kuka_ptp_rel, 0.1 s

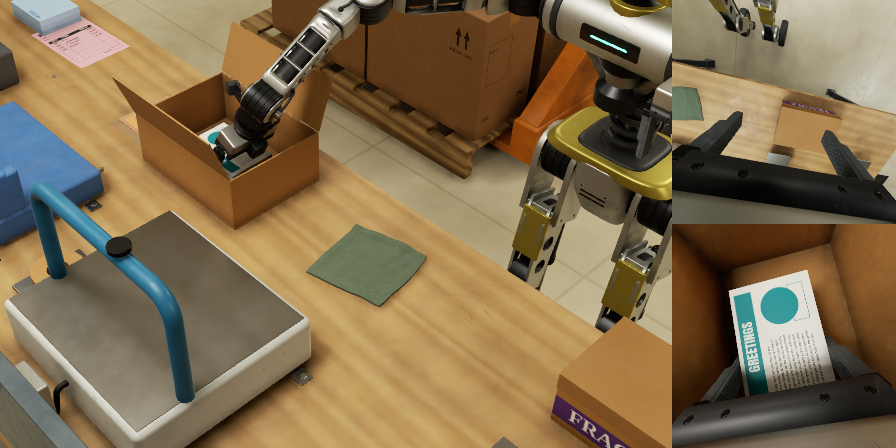R joints 89 44 -122 51 -98 69 104, 542 -520 51, 0 -47 -88, -100 -1 1, 100. L joints 134 62 -98 110 121 -111 53, 341 276 375, 0 0 -100, 0 100 0, 110. Torso joints 470. Camera 1447 731 1234, -51 -54 -66, -73 69 0

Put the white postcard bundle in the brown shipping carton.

R: PTP_REL {A1 -1.01, A2 -0.51, A3 0.11, A4 -0.92, A5 0.10, A6 -0.68, A7 0.00}
R: GRIP(89.5)
